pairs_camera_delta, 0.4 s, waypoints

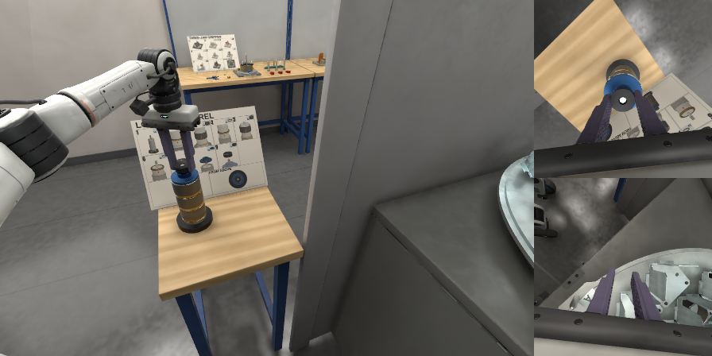R 516 152 278, -6 64 77, 51 -64 57, 29. L -233 -35 683, 0 80 60, -98 -10 15, 41. Base. Camera 588, 0 -81 -59

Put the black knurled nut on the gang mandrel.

R: position x=+0 y=+0 z=+0 rotation rx=+0.0 ry=+0.1 rz=+0.4 | L: position x=+0 y=+1 z=-1 rotation rx=-0.4 ry=-0.3 rz=+0.3 grip=+13 | base forward=+0 left=+0 turn_left=+0.0
